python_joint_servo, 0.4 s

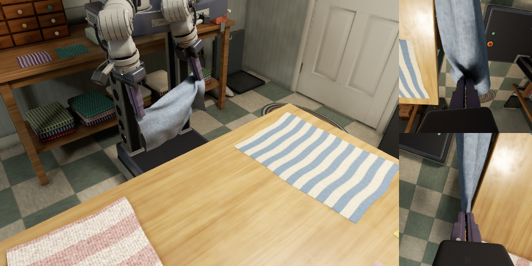R joints 30 83 98 6 -95 -133, 547 -428 982, -3 14 -99, 97 23 0, 2. L joints -44 116 128 -12 -108 -35, 495 -191 997, -8 37 -93, -97 -22 0, 2. Torso joints 729. Camera 1182 -718 1417, -63 49 -60, 61 79 1
right.servo_j([0.520, 0.083, 0.098, 0.102, -1.665, -2.317])
right.gripper.move(0.002)
left.servo_j([-0.766, 0.116, 0.128, -0.217, -1.890, -0.616])
left.gripper.move(0.002)
torso.move(0.729)

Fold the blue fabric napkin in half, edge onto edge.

right.servo_j([0.520, 0.083, 0.098, 0.100, -1.662, -2.317])
right.gripper.move(0.000)
left.servo_j([-0.764, 0.116, 0.128, -0.216, -1.890, -0.619])
left.gripper.move(0.005)
